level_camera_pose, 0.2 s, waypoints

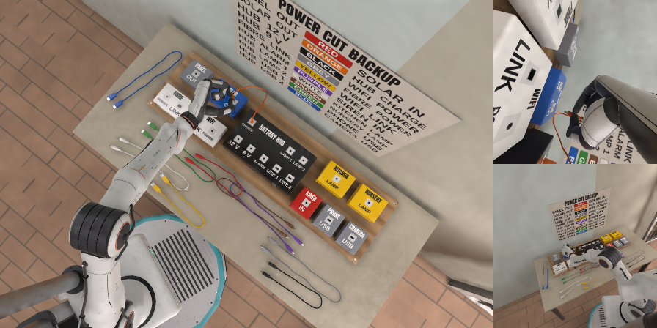R -45 1166 417, 89 41 21, -22 -2 98, 0, tips 24 52 154, 26 78 157, 9 64 89, -14 61 79, -31 59 72. Base. Camera 1277, 0 99 15, 100 0 0
R489791354589541521478498598000t500500500i500500500m500500500r500500500l500500500 B500500500

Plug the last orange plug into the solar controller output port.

R489794354591538519481498598000t501508496i501493496l501500500
